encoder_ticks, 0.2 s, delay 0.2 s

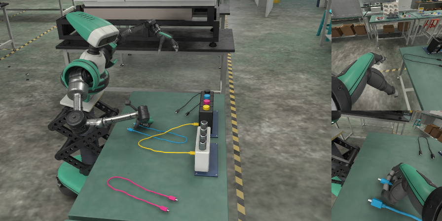R joints 33 63 -12 97 112 -98 -40, 407 -302 815, -47 17 -87, 33 94 0, 1, tips 19 34 105, 19 57 106, 7 44 66, -10 40 58, -21 40 53. L joints 101 94 -59 120 100 -65 52, 492 300 1046, 12 -53 -84, -98 -21 -1, 96, tips 15 12 123, 21 -106 124, 4 -106 125, -13 -107 122, -28 -104 102. Torso joints 146. Base. Camera 807 -1812 1754, -14 87 -48, 99 15 -3
2420,2769,1912,3155,3326,929,1587,1,19,34,105,19,57,106,7,44,66,-10,40,58,-21,40,53,3199,3118,1372,3415,3185,1311,2644,96,15,12,123,21,-106,124,4,-106,125,-13,-107,122,-28,-104,102,146,0,0,2048

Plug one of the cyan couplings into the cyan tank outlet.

2438,2774,1919,3165,3334,932,1637,0,19,48,98,21,44,100,7,45,63,-10,41,57,-21,41,51,3199,3119,1372,3415,3185,1311,2644,96,15,12,123,21,-106,124,4,-106,125,-13,-107,122,-28,-104,102,146,0,0,2048
